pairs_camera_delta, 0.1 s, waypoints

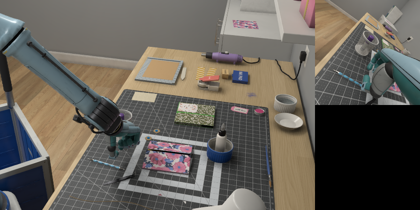R -126 160 1237, -2 86 51, 38 -47 80, 9, tips 21 37 128, 21 75 129, 8 52 89, -12 48 79, -26 46 71. Camera 814, 3 -86 -51

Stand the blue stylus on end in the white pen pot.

position x=+0 y=+15 z=-26 rotation rx=-0.2 ry=-0.1 rz=-0.1 grip=-1 thumb thumb_x=+0 thumb_y=+0 thumb_z=-1 index index_x=+0 index_y=+0 index_z=+0 middle middle_x=+0 middle_y=+0 middle_z=-1 ring ring_x=-1 ring_y=+0 ring_z=+0 little little_x=+1 little_y=+0 little_z=+0
